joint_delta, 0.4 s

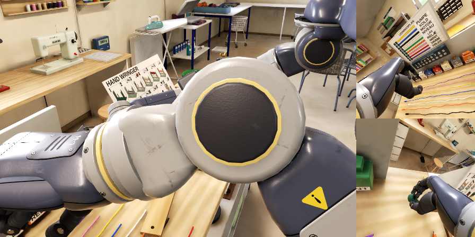R joints 11 60 -68 46 18 -75 89, 673 -161 48, 5 8 -100, 67 -75 -3, 17, tips 15 30 124, 24 63 125, 5 60 126, -10 41 57, -21 40 52. L joints 87 77 -59 116 67 -65 22, 490 363 385, 42 0 -91, -91 0 -42, 21, tips 15 -22 124, 15 -72 125, 7 -44 74, -10 -41 65, -22 -39 59. Torso joints 680. Base. Camera 314 531 600, 15 -87 -47, -99 -16 0

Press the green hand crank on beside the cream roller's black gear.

R689427528787517506461484t504529488i497484494m500485492r500502498l500500500 L500500500499500500499499t500501500i500500500m500500500r500500500l500500500 B500500500
